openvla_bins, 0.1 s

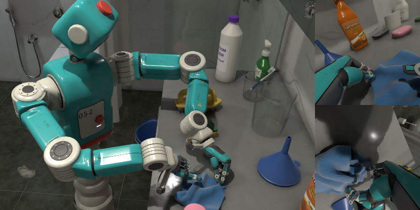R 96 188 817, 89 42 18, -23 8 97, 34, tips 10 1 82, 10 61 83, 4 29 49, -7 27 43, -15 26 39. L 163 197 820, -3 100 1, -92 -4 40, 0, tips 10 -28 83, 10 -37 84, 4 -30 42, -7 -28 37, -14 -28 34. Camera 654, 1 -82 -58

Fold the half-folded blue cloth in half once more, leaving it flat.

128 128 128 128 128 128 149 128 128 128 128 128 128 128 128 128 128 128 128 128 128 128 129 128 129 128 128 128 1 128 128 128 128 128 128 128 128 128 128 128 128 128 128 128
